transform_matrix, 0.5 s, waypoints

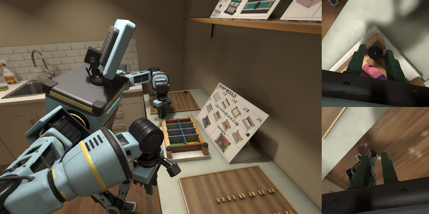R 420 -360 200, 0 0 -100, -24 -97 0, 22. L 370 223 92, 0 0 -100, 68 74 0, 36. Base. Camera 519 -677 674, -15 86 -49, 99 15 -4
right matrix: 0.970 -0.242 -0.003 0.420 -0.242 -0.970 0.001 -0.360 -0.003 -0.001 -1.000 0.200; gripper: 0.022
left matrix: -0.737 0.676 0.002 0.370 0.676 0.737 -0.001 0.223 -0.002 0.001 -1.000 0.092; gripper: 0.036
base: 0.000 0.000 0.000

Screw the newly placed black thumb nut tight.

right matrix: 0.970 -0.242 -0.004 0.420 -0.242 -0.970 0.002 -0.360 -0.005 -0.001 -1.000 0.200
left matrix: -0.929 -0.371 0.002 0.370 -0.371 0.929 0.004 0.223 -0.003 0.003 -1.000 0.091
